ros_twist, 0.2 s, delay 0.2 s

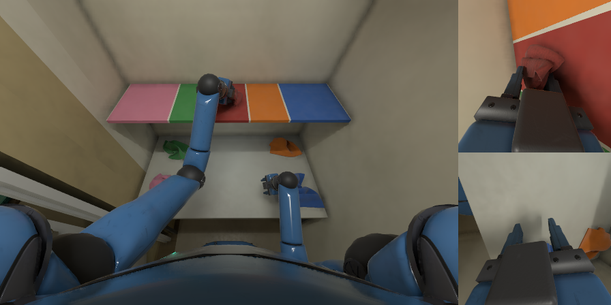R 431 -192 930, 30 17 -94, 94 14 32, 55. L 736 -3 1277, 73 -30 -62, -57 24 -79, 46. Base. Head 0 54. Camera 103 0 1697, 58 0 -81, 0 -100 0

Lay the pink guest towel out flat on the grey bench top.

right_twist: {linear: {x: 0.000, y: 0.000, z: 0.000}, angular: {x: 0.00, y: 0.00, z: 0.00}}
right_gripper: {position: 0.055}
left_twist: {linear: {x: -0.001, y: -0.001, z: -0.007}, angular: {x: 0.22, y: 0.52, z: 0.00}}
left_gripper: {position: 0.049}
cmd_vel: {linear: {x: 0.000, y: 0.000}, angular: {z: 0.00}}
head: {pan: 0.00, tilt: 0.00}
